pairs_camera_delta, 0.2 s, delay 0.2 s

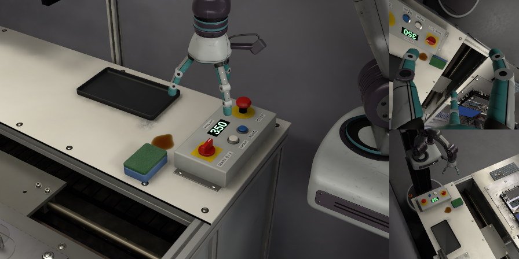R 27 -72 1003, -1 80 61, -53 51 -68, 119, tips 0 -69 123, 59 34 123, -59 34 123. Camera 836, 1 -80 -60

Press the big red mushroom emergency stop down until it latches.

position x=+0 y=+25 z=+19
